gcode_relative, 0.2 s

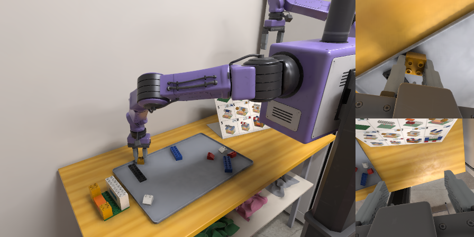R 495 -278 474, 0 0 -100, 0 -100 0, 94. L 519 448 27, 0 1 -100, -54 -84 0, 31. Base. Camera -330 700 640, 80 -42 -43, -47 -88 -2

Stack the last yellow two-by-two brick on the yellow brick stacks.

T2 G91 G1 X-1.4 Y1.5 Z15.5 A0.0 B0.0 C0.2 S20.8
